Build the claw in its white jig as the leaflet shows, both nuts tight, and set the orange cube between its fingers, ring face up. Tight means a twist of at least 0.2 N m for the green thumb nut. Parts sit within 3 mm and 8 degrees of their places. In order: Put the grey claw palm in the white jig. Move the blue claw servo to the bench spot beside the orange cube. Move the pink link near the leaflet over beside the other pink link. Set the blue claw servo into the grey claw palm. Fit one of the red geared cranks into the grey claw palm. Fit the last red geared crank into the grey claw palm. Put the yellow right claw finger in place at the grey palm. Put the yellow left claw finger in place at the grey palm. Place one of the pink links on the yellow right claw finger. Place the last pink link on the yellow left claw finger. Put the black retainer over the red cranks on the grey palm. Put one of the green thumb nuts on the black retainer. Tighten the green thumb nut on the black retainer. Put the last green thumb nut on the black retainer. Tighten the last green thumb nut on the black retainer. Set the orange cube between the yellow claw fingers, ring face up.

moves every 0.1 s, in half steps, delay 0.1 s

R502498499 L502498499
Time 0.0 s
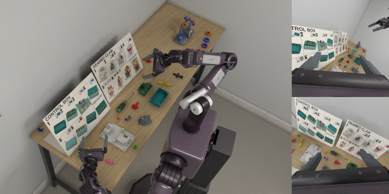C552 R537811538435573519503477597110e649787545 L481848445504507600595470498110e540866341

Le497488487
Le496472467
Le494460458
Le494456458
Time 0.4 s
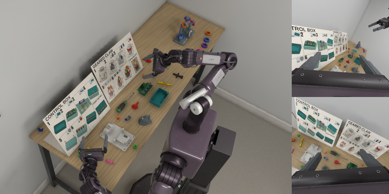C552 R537811538435573519503477597110e649786545 L480847445504507600595470498110e539860335

R504500499 Le493454461
L502500499500500500460e492454465
R500512503e505500496 L511504507498498501460e496470477
R496528508498502501500e506504498 L521510519498498501460e502494493
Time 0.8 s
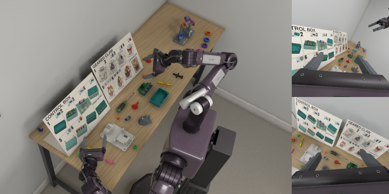C552 R537811538435573519503477597110e649787545 L481848445504508600595470499089e538853329

R494546515497506503500e503516503 L534518531496496501460e507510505
R491562523495510504500e504520505 L543524542491494502465
R489574527493512504500e502526509 L550530550488494502500
R488578529493512504500e491550523 L555532553486494502500
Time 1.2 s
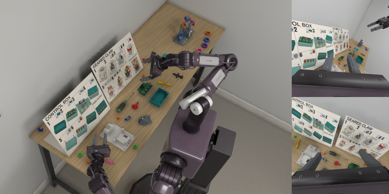C552 R535825543435573520510481598110e650791546 L490853455500514599596471504032e540854329

R485584528491512505500e493548519 L559534558486492502500
R484592531491516505500e500518506 L563536562484490503500
R486596533491518505500e498498501 L567538564481488503500
R484598531490518506500e490498506 L567538564480488504500
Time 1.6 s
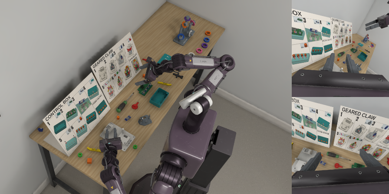C552 R531843549434572522519488597110e650797548 L502861467494524597596473513032e540859333

R483598533490516506500 L567538564480488504500
R484600534491516505500 L565540565478488502500
R487596532492516506500 L564540564478488502500
R489588527494514505500 L564540564480488504500
